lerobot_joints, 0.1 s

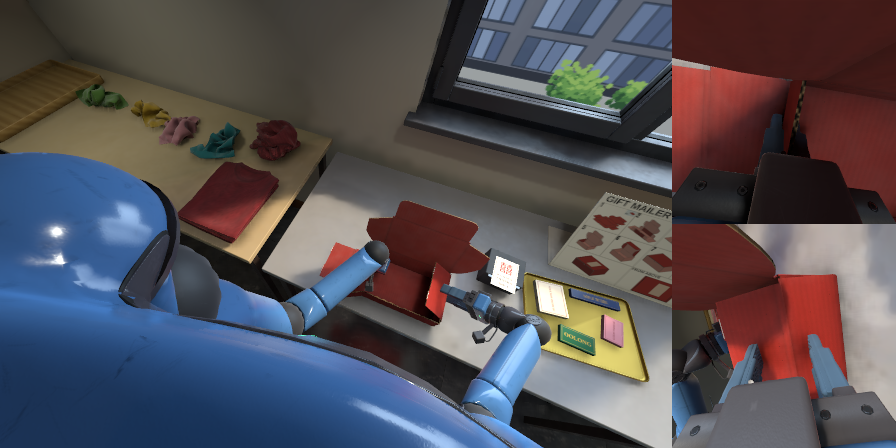R joints 25 3 79 57 -92 -21, 465 -189 853, 25 81 -53, 1 -55 -84, 54. L joints -24 5 80 -6 -73 25, 483 64 778, 24 1 -97, 1 -100 0, 7. Torso joints 750. Base. Camera 89 29 1662, 48 23 -85, 43 -90 0
{"right_j1.pos": 24.9, "right_j2.pos": 3.1, "right_j3.pos": 78.6, "right_j4.pos": 57.1, "right_j5.pos": -92.2, "right_j6.pos": -20.8, "right_grip.pos": 57, "left_j1.pos": -23.6, "left_j2.pos": 5.2, "left_j3.pos": 80.3, "left_j4.pos": -6.2, "left_j5.pos": -72.9, "left_j6.pos": 25.4, "left_grip.pos": 7, "t1.pos": 749.7, "forward.pos": 0.0, "left.pos": 0.0, "turn_left.pos": 0.0}

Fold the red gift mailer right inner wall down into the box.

{"right_j1.pos": 23.8, "right_j2.pos": 2.7, "right_j3.pos": 79.7, "right_j4.pos": 55.6, "right_j5.pos": -91.3, "right_j6.pos": -19.9, "right_grip.pos": 62, "left_j1.pos": -24.0, "left_j2.pos": 5.3, "left_j3.pos": 78.2, "left_j4.pos": -7.1, "left_j5.pos": -71.0, "left_j6.pos": 25.8, "left_grip.pos": 0, "t1.pos": 748.9, "forward.pos": 0.0, "left.pos": 0.0, "turn_left.pos": 0.0}
